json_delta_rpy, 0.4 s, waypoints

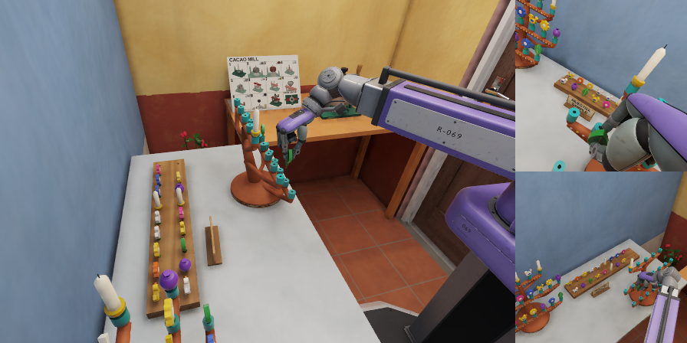R 457 -359 1039, 6 21 -98, 100 6 7, 0, tips 15 39 122, 16 59 122, 7 33 70, -8 28 64, -17 31 57. Base. Camera 683 267 1468, -17 -78 -60, -98 18 4

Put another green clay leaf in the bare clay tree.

{"arm": {"position": {"x": -17.0, "y": 23.1, "z": -52.2}, "rotation": {"roll": 5.4, "pitch": 0.4, "yaw": 0.5}, "thumb": {"thumb_x": 2.0, "thumb_y": 12.0, "thumb_z": -5.0}, "index": {"index_x": 2.0, "index_y": -11.0, "index_z": -3.0}, "middle": {"middle_x": 0.0, "middle_y": 0.0, "middle_z": -0.3}, "ring": {"ring_x": -0.3, "ring_y": 0.0, "ring_z": -1.1}, "little": {"little_x": 1.0, "little_y": 0.1, "little_z": 1.1}}, "base": {"forward": -0.1, "left": 0.3, "turn_left": 0.0}}
